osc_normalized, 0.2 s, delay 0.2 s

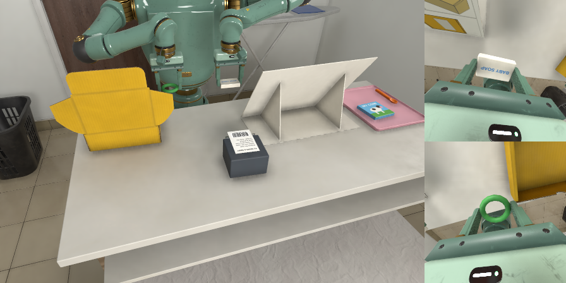R 439 -63 932, 0 1 -100, 7 -100 -1, 64. L 426 162 932, 0 0 -100, 7 -100 0, 74. Base. Camera 1374 -11 1400, -78 9 -62, 11 99 -1

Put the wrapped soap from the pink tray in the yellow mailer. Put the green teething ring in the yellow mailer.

[0.000, 0.000, 0.000, 0.000, 0.000, 0.000, -0.07, 0.000, 0.000, 0.000, 0.000, 0.000, 0.000, -0.25, 0.038, -0.233, 0.000]
